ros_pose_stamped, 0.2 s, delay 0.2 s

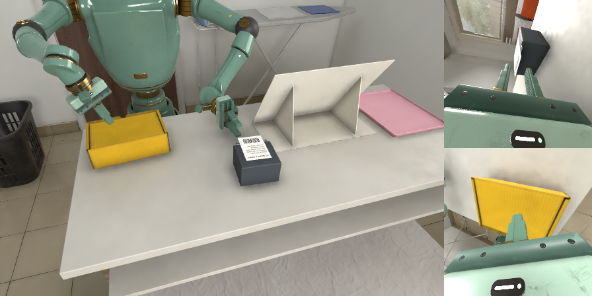R 628 -62 919, -7 34 -94, 52 -79 -32, 0. L 664 338 862, 96 27 -10, -10 0 -99, 30. Base. Camera 1430 157 1400, -77 13 -62, 17 99 -1
right_pose: {position: {x: 0.6284, y: -0.0622, z: 0.9193}, orientation: {x: -0.946, y: -0.275, z: -0.012, w: 0.174}}
right_gripper: {position: 0.0000}
left_pose: {position: {x: 0.6640, y: 0.3379, z: 0.8617}, orientation: {x: -0.585, y: 0.454, z: -0.397, w: 0.542}}
left_gripper: {position: 0.0303}
base: {forward: 0.0000, left: 0.0000, turn_left: 0.000}

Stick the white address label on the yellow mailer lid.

right_pose: {position: {x: 0.6285, y: -0.0622, z: 0.9193}, orientation: {x: -0.946, y: -0.275, z: -0.012, w: 0.174}}
right_gripper: {position: 0.0002}
left_pose: {position: {x: 0.6700, y: 0.3396, z: 0.8591}, orientation: {x: -0.583, y: 0.449, z: -0.402, w: 0.545}}
